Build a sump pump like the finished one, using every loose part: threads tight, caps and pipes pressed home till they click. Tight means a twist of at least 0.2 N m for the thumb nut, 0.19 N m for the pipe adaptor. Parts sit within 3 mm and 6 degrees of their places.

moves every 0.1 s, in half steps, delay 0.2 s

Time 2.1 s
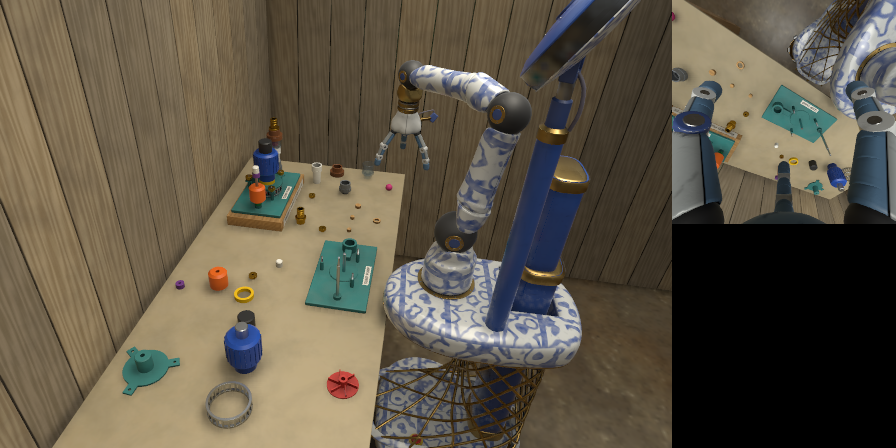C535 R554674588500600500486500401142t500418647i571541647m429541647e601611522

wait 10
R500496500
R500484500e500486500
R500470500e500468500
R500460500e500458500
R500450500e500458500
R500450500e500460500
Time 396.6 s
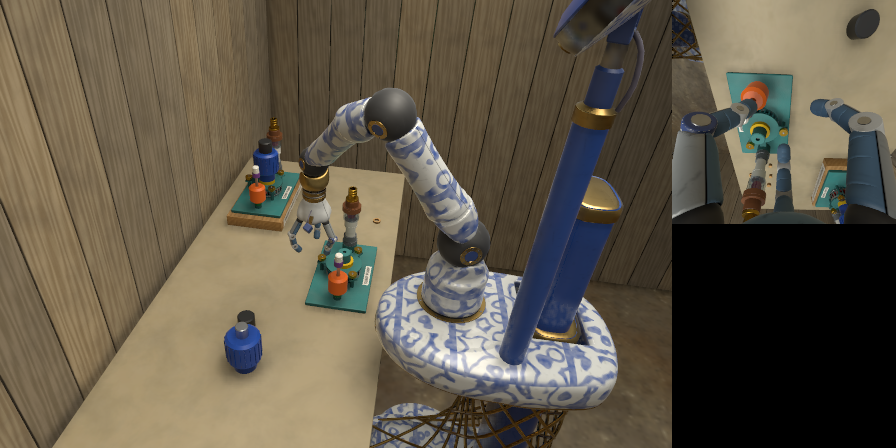C535 R488706517500600500421500561070t500457647i536521646m462522647e527591468

R427496397
R429496398
R426496398
R423496397
R426500402
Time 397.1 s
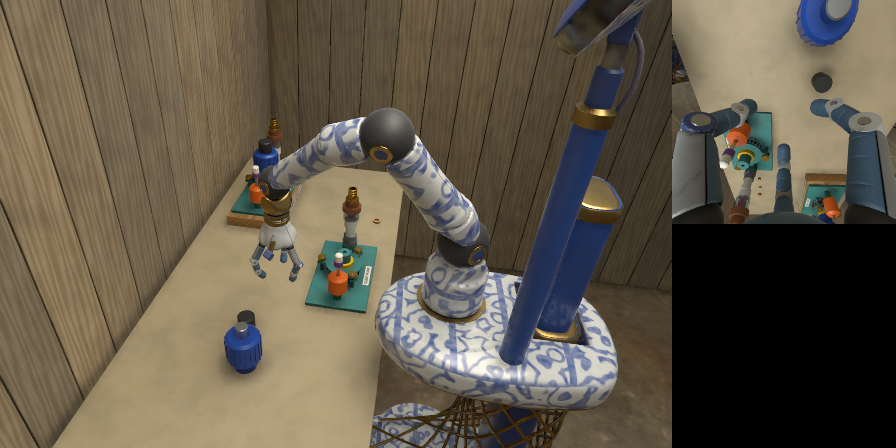C535 R467704489500600500421500561070t500457647i536521646m462522647e524595453

R435510413e473538458
R458538437
R478560462
R493556488
R498542501
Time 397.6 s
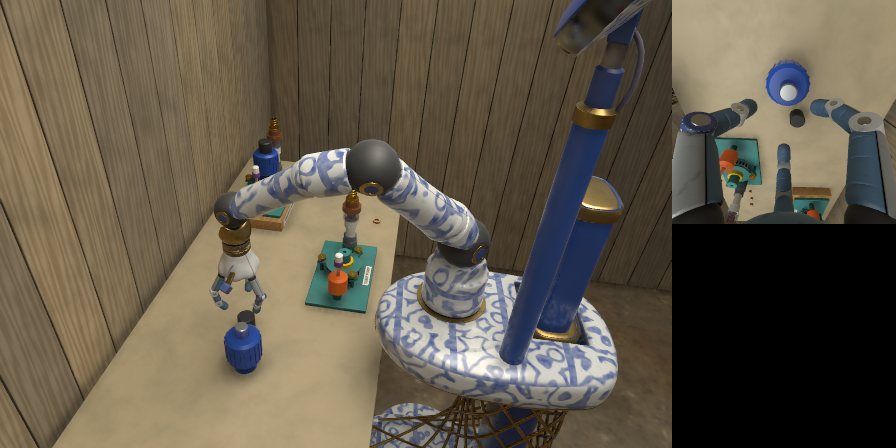C535 R450708464500600500421500561070t500457647i536521646m462522647e517605441

R502524503
R502512503
R501504502500500500500
hold
hold
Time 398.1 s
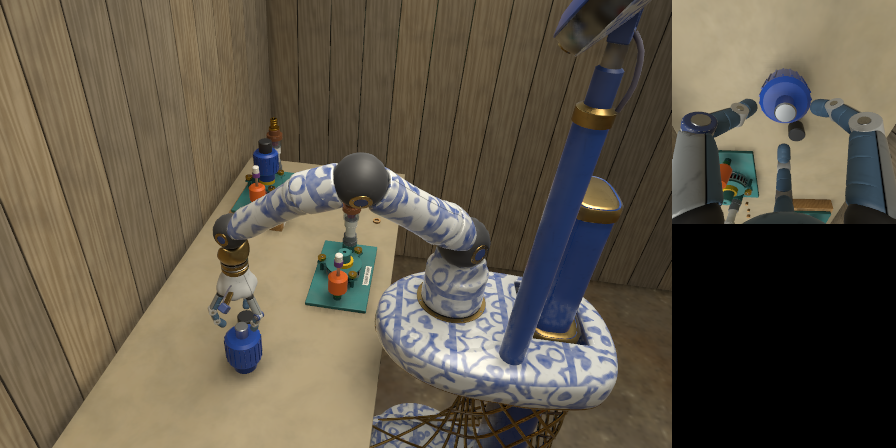C535 R449718462499600500421500561070t500457647i536521646m462522647e513610441

R498518501t500504500i497499501m503498500
R497536502t500505500i496498501m505497500
R497540502t500506500
R498532501t500505500i495497500m505497500
R500522500t500503499i497498499m503499499
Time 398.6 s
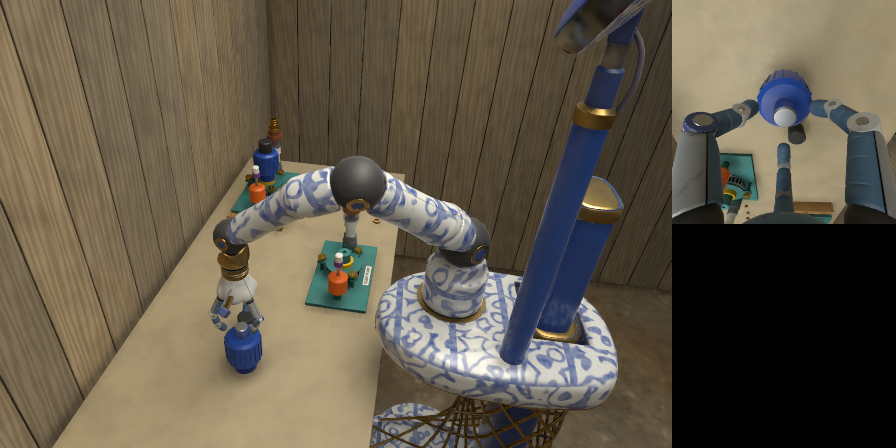C535 R448722463500600500421500561065t500460647i535520647m464520647e511612441

R500512500t500507498i491495497m509495498
Rt500502499i498498499m502499499
R500500500t500499501i501500501m500500501
R500500500
Ri502501501
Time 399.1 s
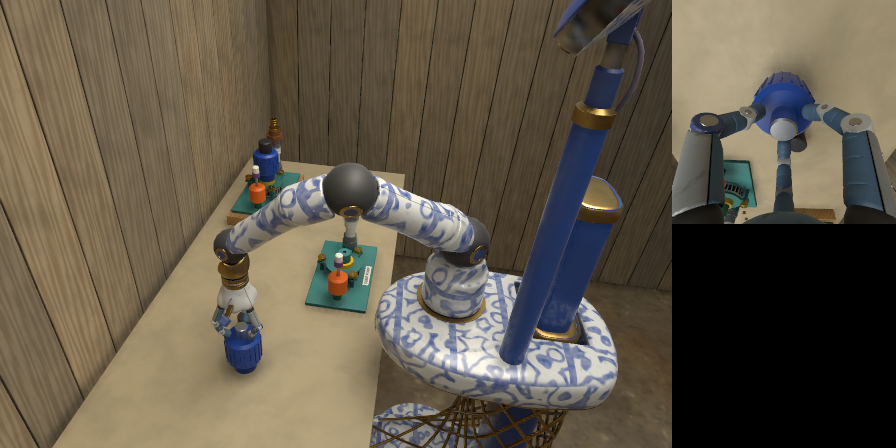C535 R448727463500600500421500561047t500468646i527516645m472516646e508615441

Rt500503500i498499500m502499500
Rt500506500i495497500m505497500
Rt500506500
Rt500506500i495497500m505497500
Rt500506500i495497500m505497500
Rt500506500i495497500m505497500
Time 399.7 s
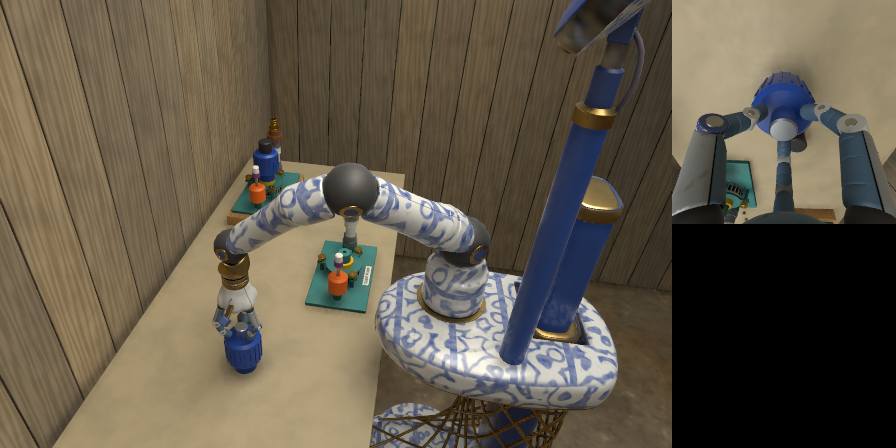C535 R448727463500600500421500561043t500471647i525515647m474515647e508615441

Rt500506500i495497500m505497500
Rt500506500i495497500m505497500
Rt500500499i495497500m505497500
Rt500503499i498499499m502499499
Rt500513494i486492492m514491492
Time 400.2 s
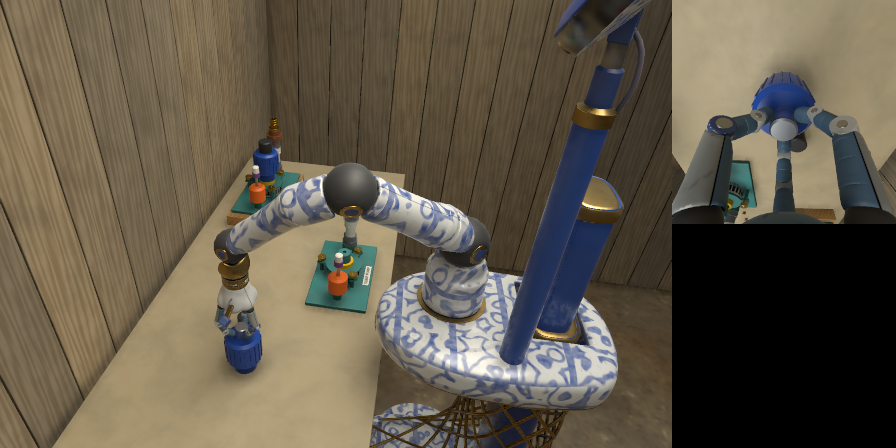C535 R448727463500600500421500561029t500478648i519511647m480512648e509615441

Rt500524488i475486483m526485483
Rt500530483i468481476m534480475
Rm533481476
Rt500528484
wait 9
R498492501
R498484501
R498478501
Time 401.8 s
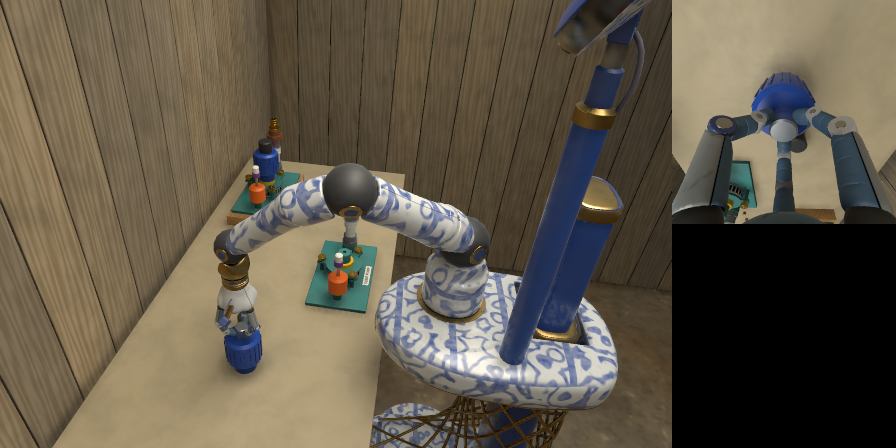C535 R448728463500600500421500561025t500480646i517510646m481511646e508615441

R500474500m532479475
R503472501
R502466499
R502472499
hold
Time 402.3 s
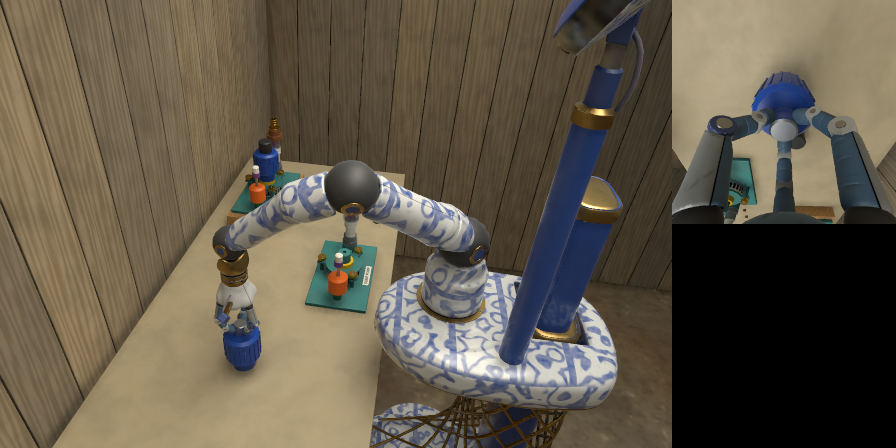C535 R448725463500600500421500561025t500480646i517510646m482511646e510613441

hold
hold
hold
R503490501
hold
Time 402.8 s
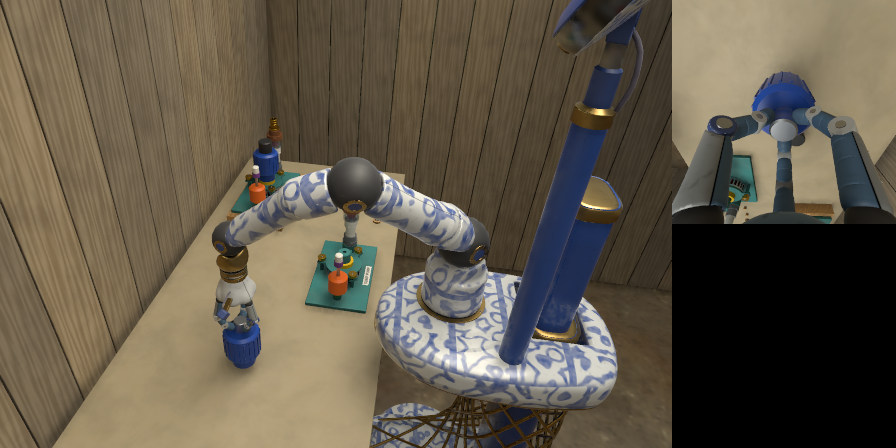C535 R448722463500600500421500561025t500480646i517510646m482511646e510612441

hold
R503464501
R503432501
R503400501m533481476e534464497
R502380503
R510370515
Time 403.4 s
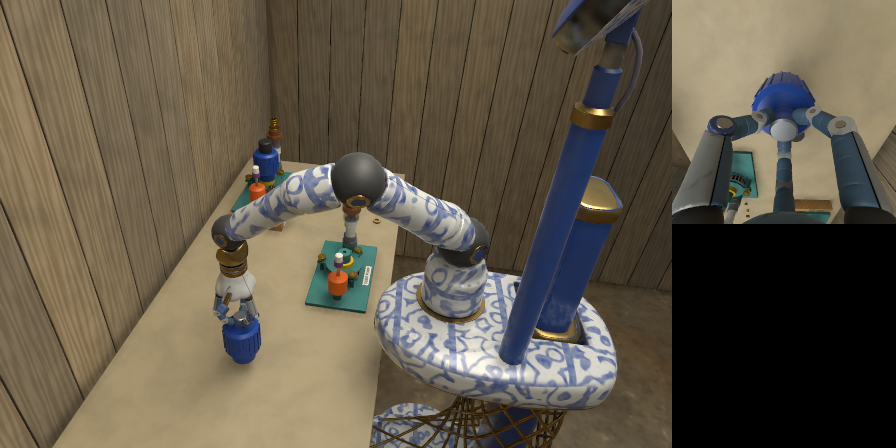C535 R448716463500600500421500561025t500480646i517510646m482511646e513609441

R525370536
R545392559
R558418577502500499500
R568446592i468483476m531479476
R574466602
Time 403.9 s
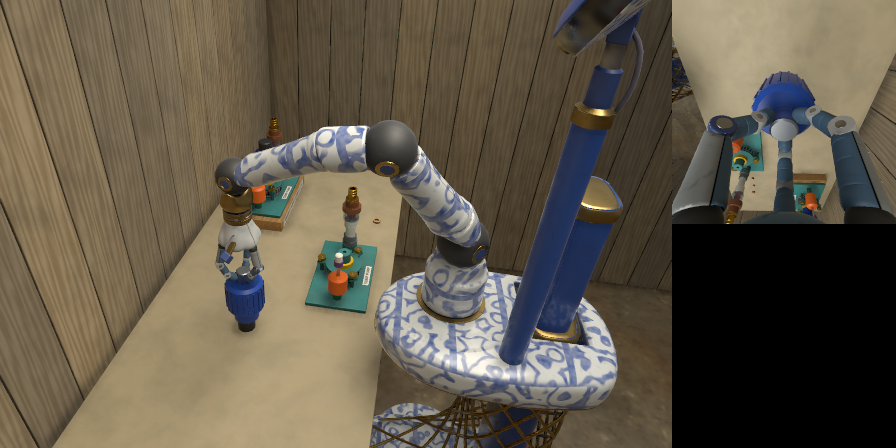C535 R453686470499600499421500561025t500480646i517509646m482512646e526595447

R575486604e531476537
R575494604
R574492602
R575490604
R577488603
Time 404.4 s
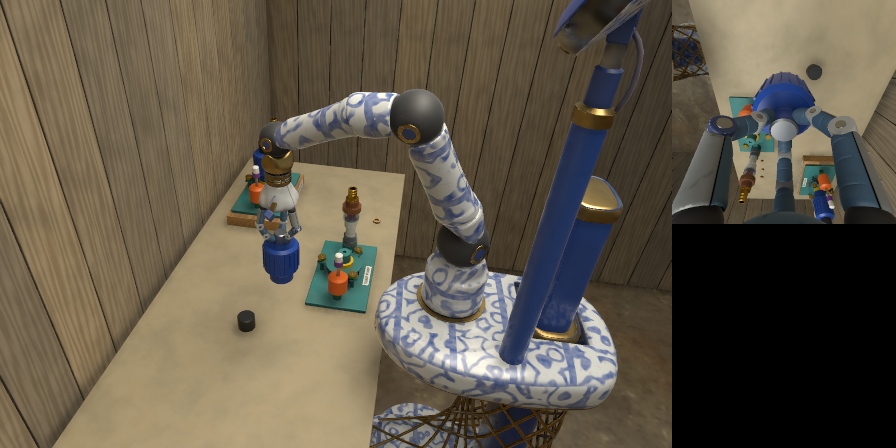C535 R472680497499600500421499561025t500480646i517510646m482512646e537586458

R576490601
R574492602
R571494602
R573498600
R571504597e474514538
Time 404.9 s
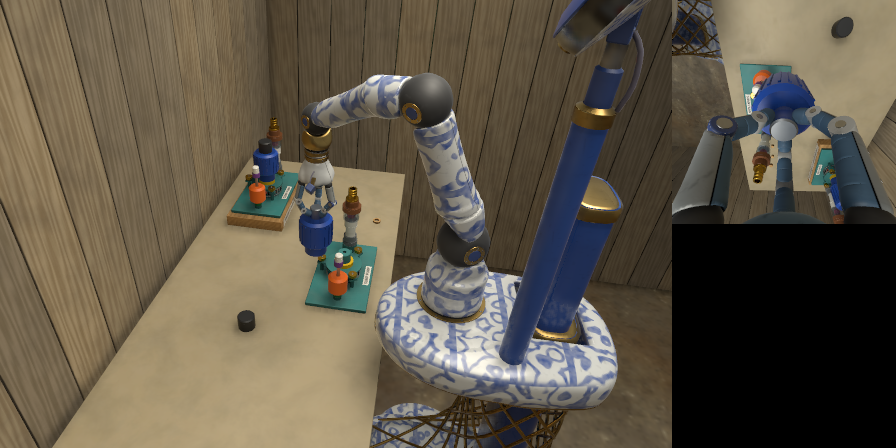C535 R493680525499600500421499561025t500480646i517510646m482512646e542584469

R564530585e460522542
R550558568e457528548
R530568540
R514562515
R504542500
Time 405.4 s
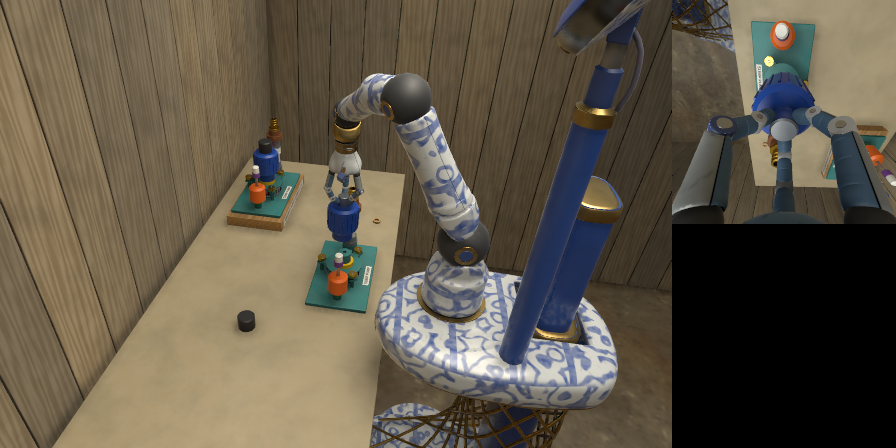C535 R510688550499600499421500561025t500480646i517510646m482512646e534588481

R501522497
R499506498
R499500498
R499496498
hold
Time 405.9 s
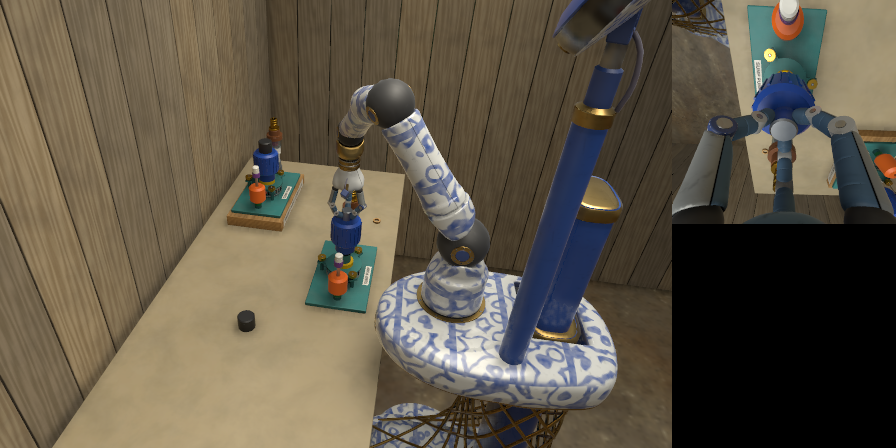C535 R512701552500600500421500561025t500480646i517510646m482512646e528593486

hold
hold
R500496500
R498504501
R498512501
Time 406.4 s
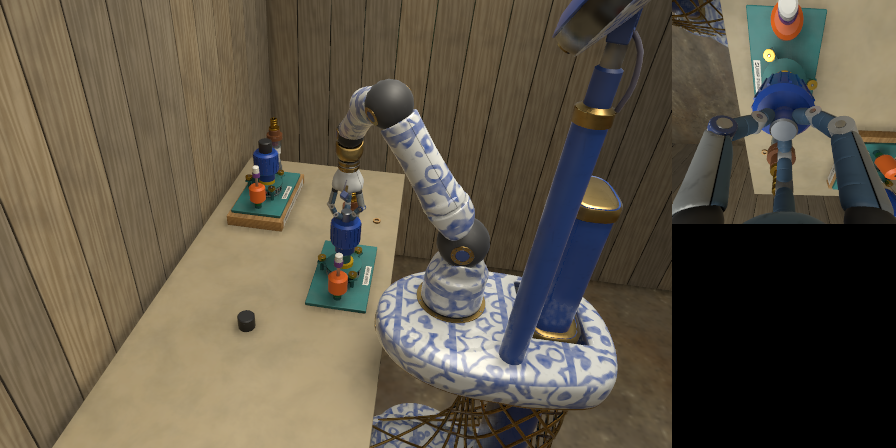C535 R512702552500600500421500561025t500480646i517510646m482512646e528593486

R500516500
R502518499
R500514500i470483478m532481476
R500510500t500525486
R502506499i470483477
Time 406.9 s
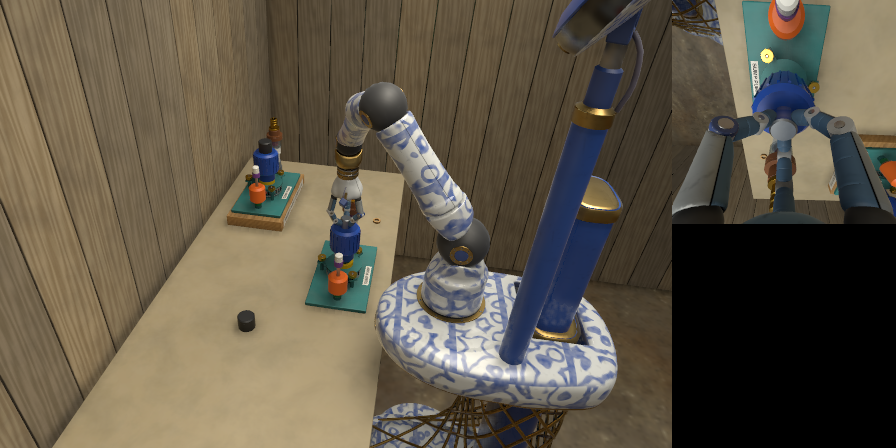C535 R512708552500600500421500561022t500482645i515509645m482511646e525595489

R502498499m532480475
hold
hold
R500502500t500514493i482491490m518488490
Rt500501500i499500500m501500500
Rt500499500i501500500m499500500
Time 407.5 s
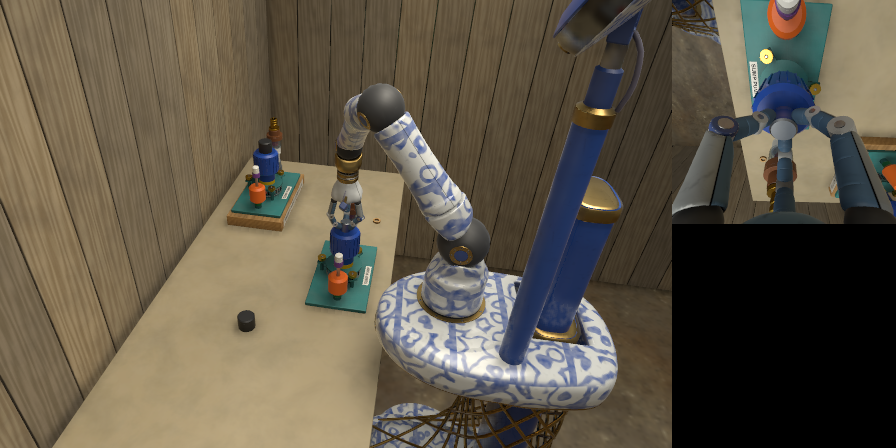C535 R512710552500600500421500561024t500481646i517509646m482512647e524596490

Ri501500500m499500500
Rt500500499i501501499m499500499
Rt500499499m498501500
Rt500493499i507505500m493503500
Rt500485499i513509500m489505500
Rt500481500i515510501m486507500
Ri512507500m488506499
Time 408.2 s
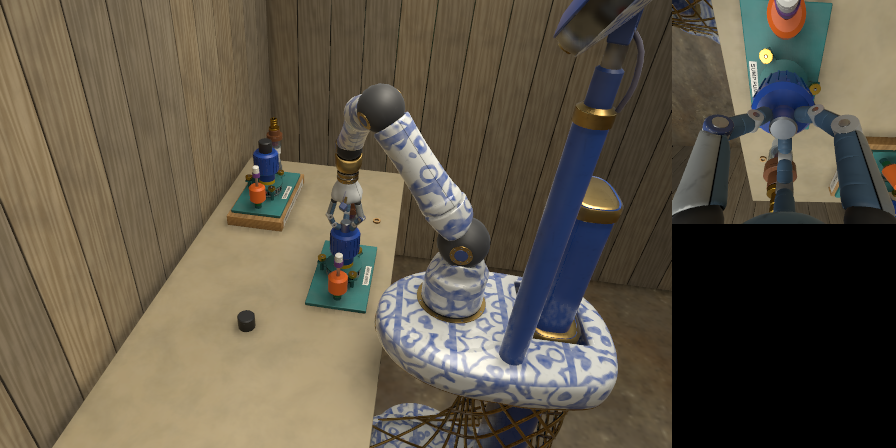C535 R512711552499600500421499561034t500475646i521511646m478514647e524597490

Rt500494500i507504500
Rt500499500m496502500
hold
hold
hold
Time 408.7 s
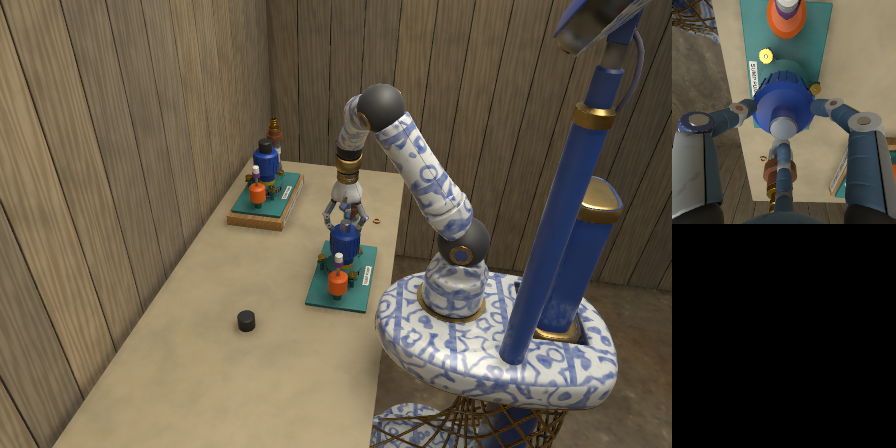C535 R512711552500600500421500561070t500457646i537521646m462522647e524597490

R500498500
R502482499
R502458499
R495442492
R479440482
R458462467
R435500449e480504465
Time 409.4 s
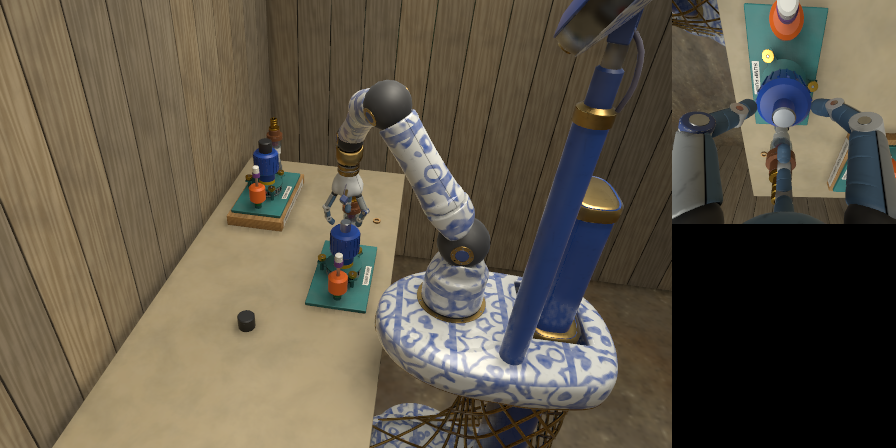C535 R511703551499600500421499561070t500457646i537521646m462522647e528593487

R417530437e463518464
R409542427e459524465
R407544424e458528463
R401546423e455532462
R400546421499498503500e455538462
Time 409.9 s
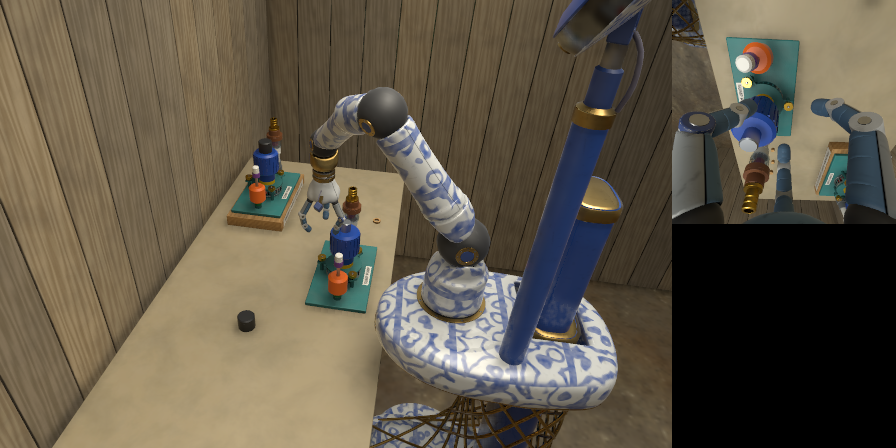C535 R493704537500600500421500561070t500457646i537521646m462522647e523595477

R407546421
R410546422
R406544420
R405546421
R406550422
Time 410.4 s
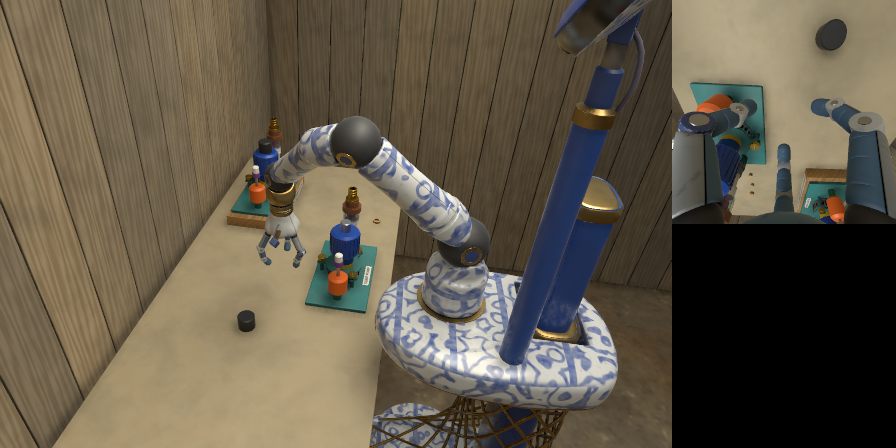C535 R467716515500600500420500561070t500457646i537521646m462522647e510606466

R422562436
R447578458
R473576479e469556496
R491558496
R499538503
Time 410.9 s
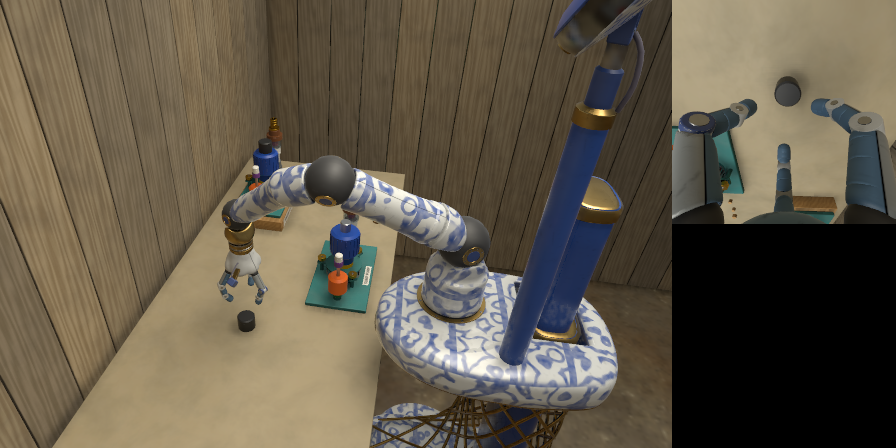C535 R445733497500600500420500561070t500457646i537521646m462522647e499623459

R502520503
R501508502
hold
hold
R500500500
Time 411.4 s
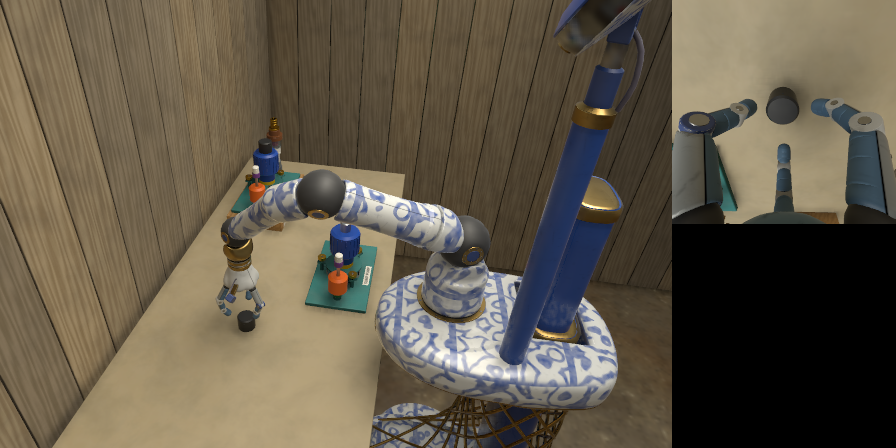C535 R444742496499600500420499561070t500457646i537521646m462522647e496629459

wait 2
R501518502
R503536501
R503540501
R501534502
R500524500
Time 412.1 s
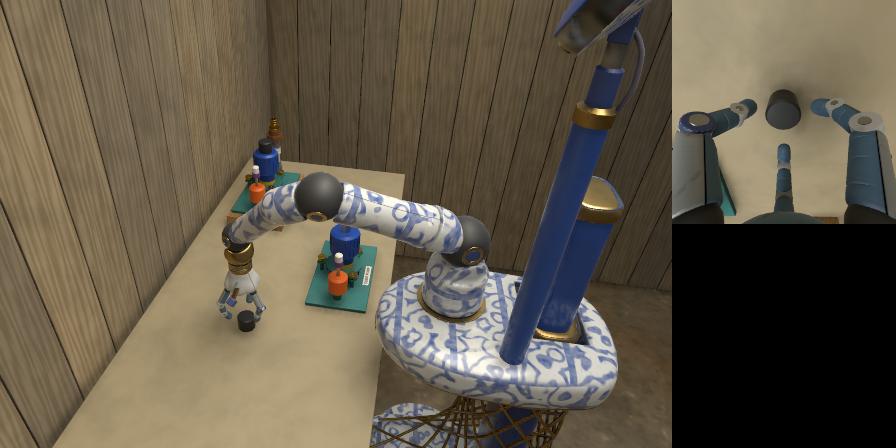C535 R444747496499600500420499561070t500457646i537521646m462522647e495631460

R500512500
hold
hold
R502500499
hold
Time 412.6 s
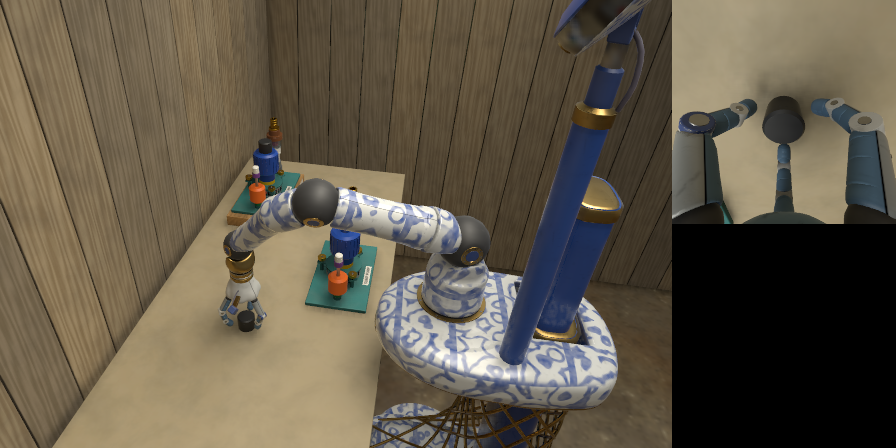C535 R444752496499600500420499561070t500457646i537521646m462522647e493635461

R500500500t500502500i498499500m503498500
Rt500504500i496498500m505497500
Rt500504500
Rt500504500i496498500m505497500
Rt500504500i496498500m505497500
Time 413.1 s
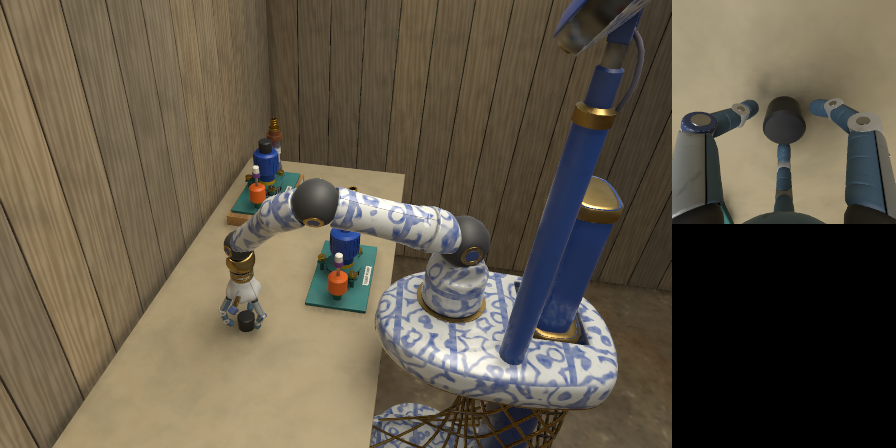C535 R444752496499600500420499561065t500460646i535520647m465520647e493635461

Rt500504500i496498500m505497500
Rt500504500i496497500m505497500
Rt500504500i496497500m505497500
Rt500504500i496498500m505497500
Rt500504500i496498500m505497500
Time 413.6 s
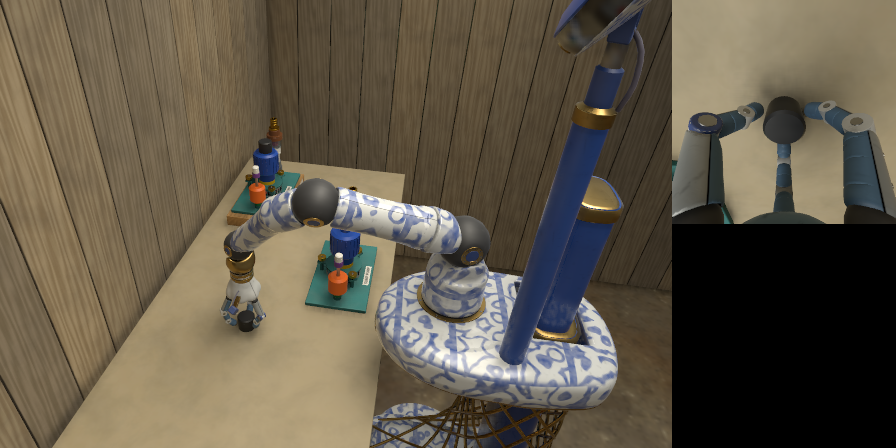C535 R444752496499600500420499561051t500466646i530517647m472516647e493635461

Rt500504500i496498500m505497499
Rt500500501i499500500m502499499
Rt500510497i487493495m514492494
Rt500520492i475486487m526485486
Rt500527487i467481480m533481479
hold
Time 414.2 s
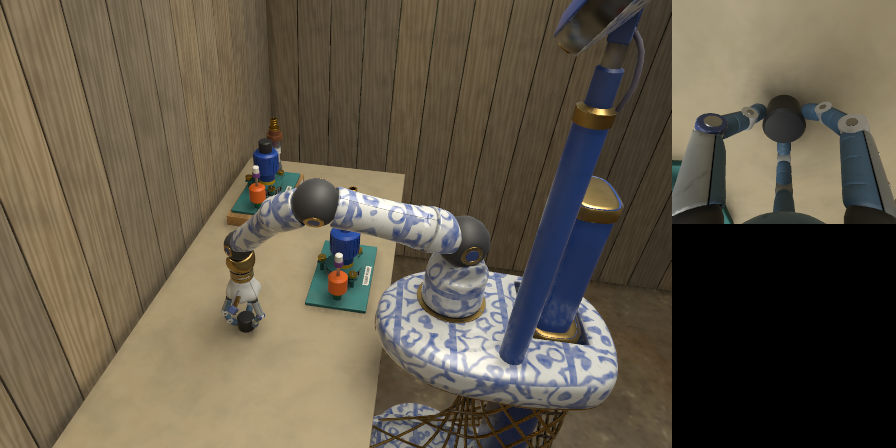C535 R444752496499600500420499561043t500470647i526515647m476513647e493635461

Rt500525488
hold
hold
R501472502
R504440502
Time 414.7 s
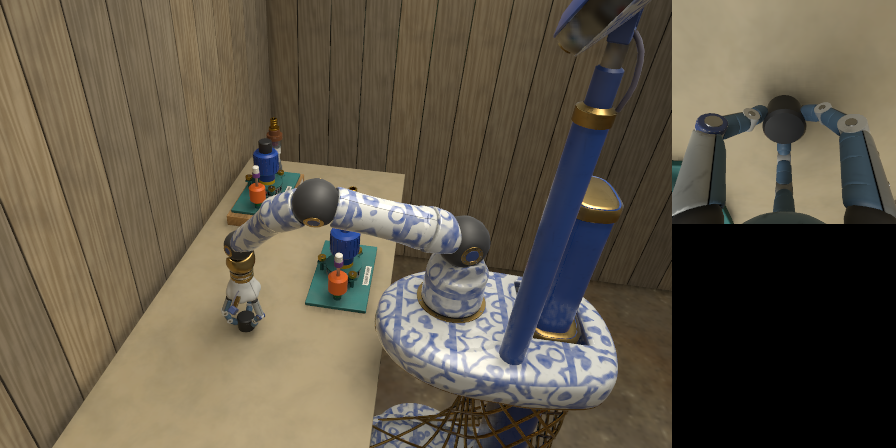C535 R444752496499600500420499561040t500472646i525515646m478513646e493635461

R515414512e525444491
R528404525
R552408545
R575420562
R586432569
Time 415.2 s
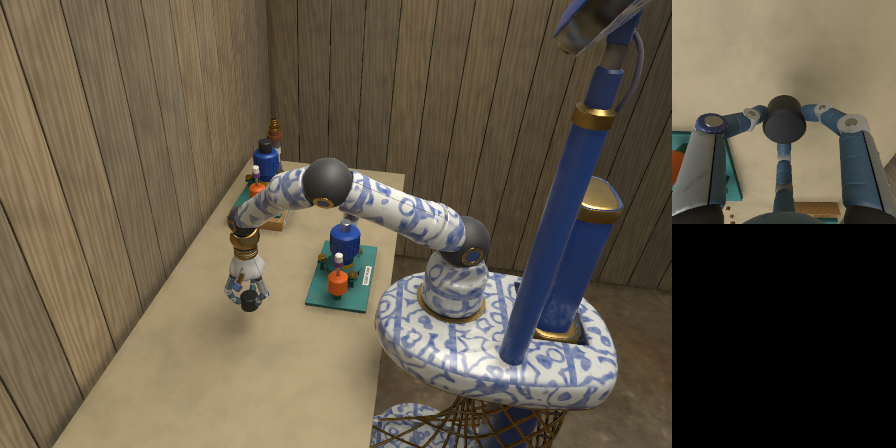C535 R449733500498600500420498560040t500472646i525515646m478513646e499622460

R590436571
R588436572
R588436572e543454527
R588436572
R588436572
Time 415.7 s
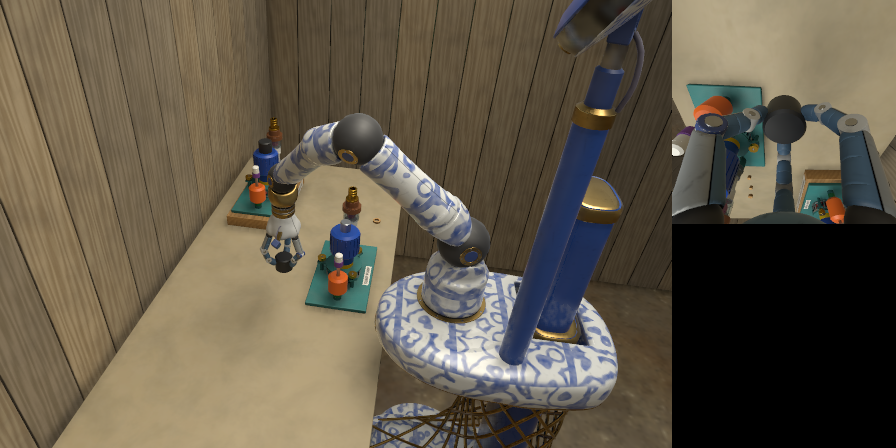C535 R472714519498600500420498560040t500472646i525515646m478513646e512603468

R588434572
R589436569
R588436567
R583440568
R573454563
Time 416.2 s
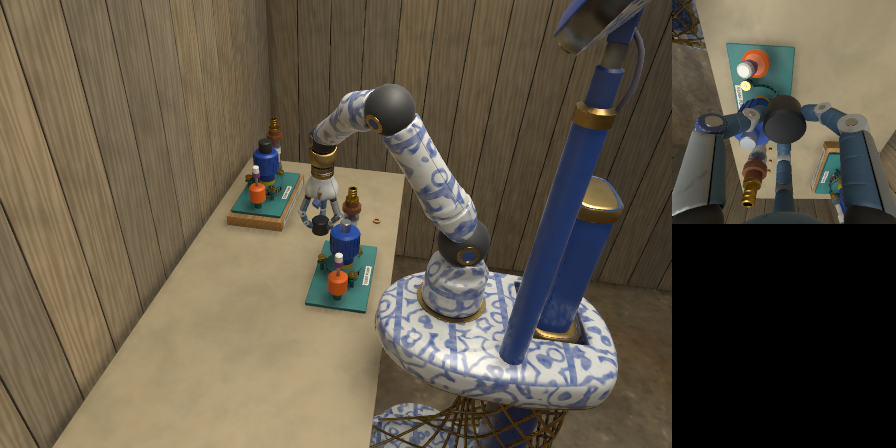C535 R496697538498600500420498560040t500472646i525515646m478513646e527592476

R558478551
R539514535
R519542519
R505540508
R501526502
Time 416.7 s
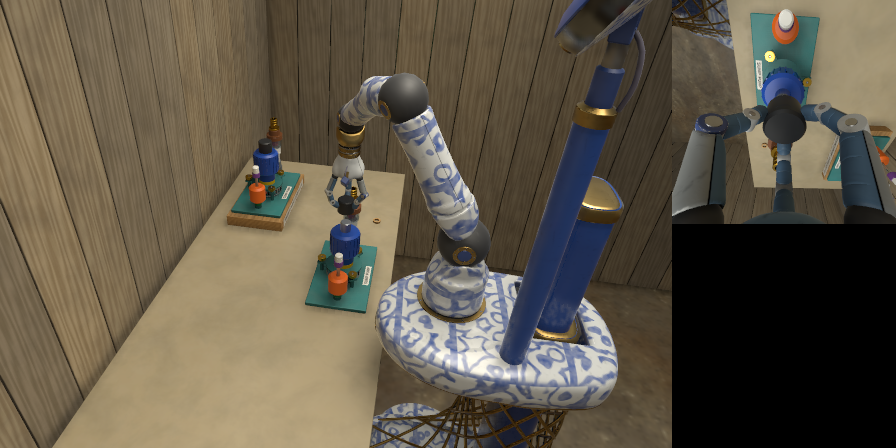C535 R512692551499600500420499561040t500472646i525515646m478513646e534589483

R500516500e487510501
R500510500
R500504500
hold
R500500500
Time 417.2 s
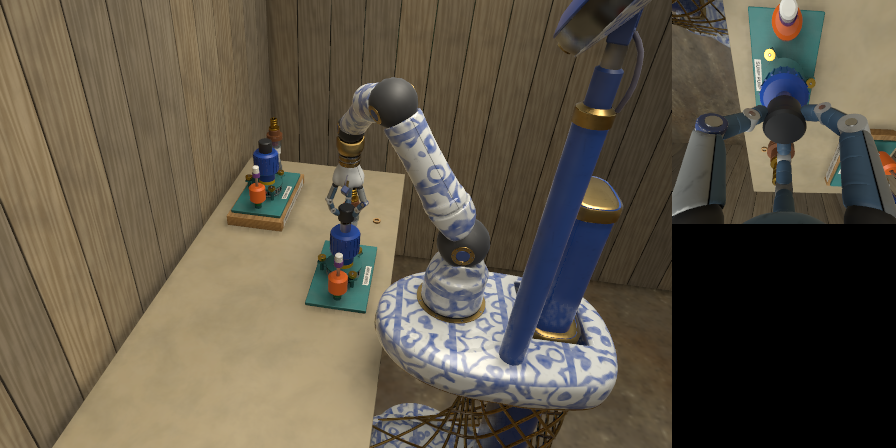C535 R512698552499600500420499561040t500472646i525515646m478513646e530592485

hold
hold
hold
R503508501
R503516501
R502520503
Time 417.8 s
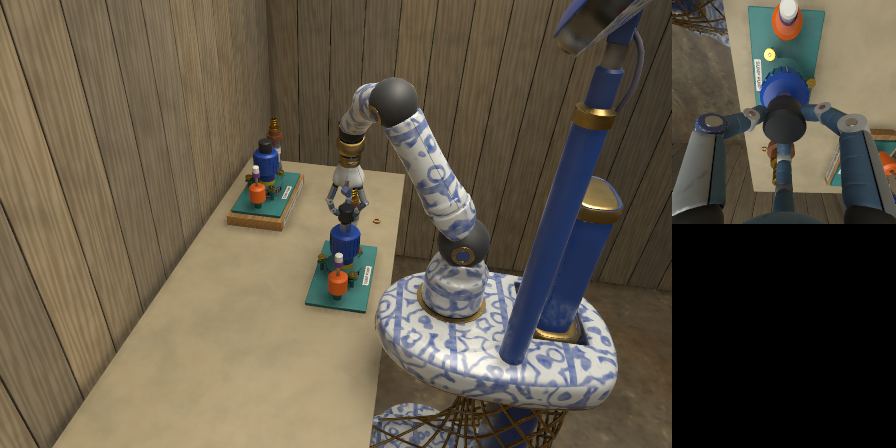C535 R512698552499600500420499561040t500472646i525515646m478513646e529592485

R502524503
R500526500
R500528500
R500524500
R500520500
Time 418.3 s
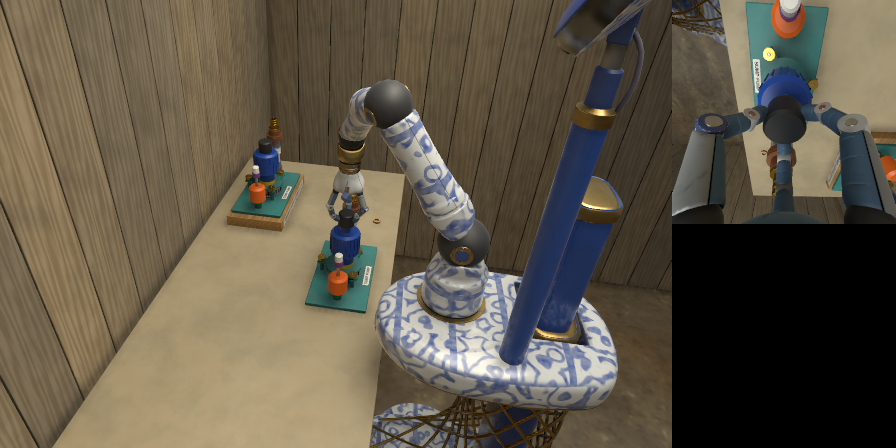C535 R512704552499600500420499561040t500472646i525515646m478513646e527594488

R500518500
R500516500
R502512499i468483482m532483480
hold
hold
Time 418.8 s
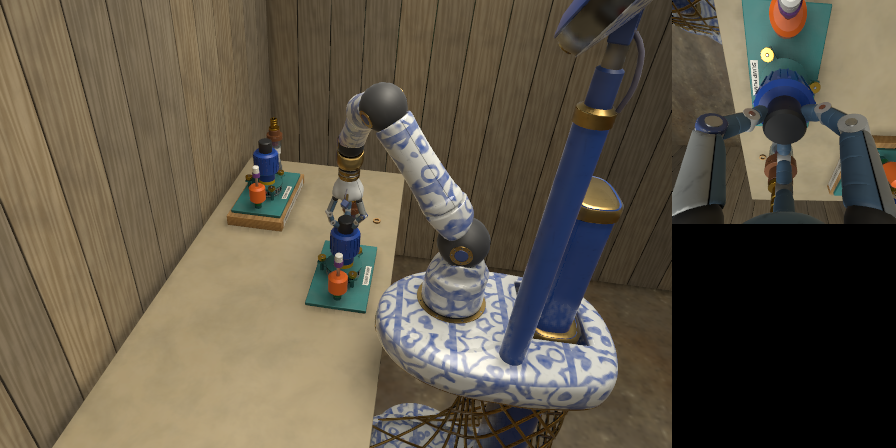C535 R512709552499600500420499561040t500472645i525515646m478513646e525596490

R500508500
R500506500
R500502500
R500500500
hold
R502500499
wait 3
R500502500t500512495i483490493m517490492
R502506499t500499500i499500500m501500500
Ri501500500m499500500
R502504499t500499500i501501500m499501500
R500500500t500498500i501500500m499500500
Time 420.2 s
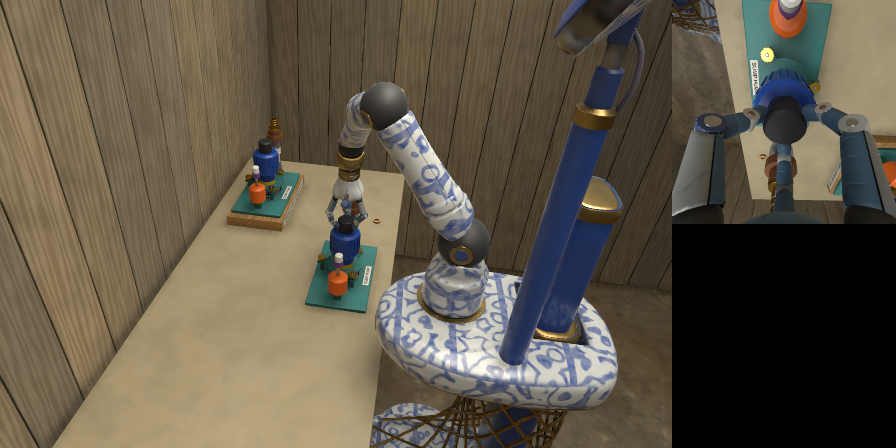C535 R512709552499600500420499561041t500471645i526516646m477514646e525595490

R500490500t500497500i501501500m499501500
R500472500t500491501i507504500m490505500
R499454498t500489501i511506500m487507500
R493432497t500491501i509504500m490505500
R481416493i504502500e524476466
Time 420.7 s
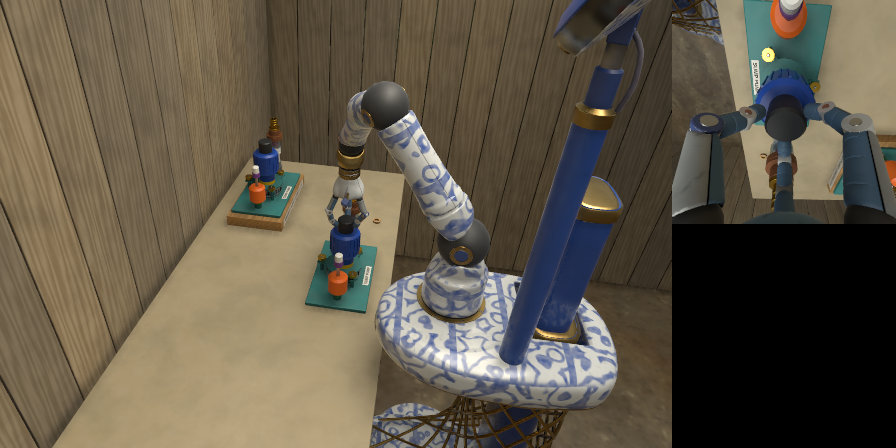C535 R513706552499600500420499561051t500467646i530518646m473517647e527594489

R453418482t500498500
R427432475
R424444473499500498500
R436456477
R454470484
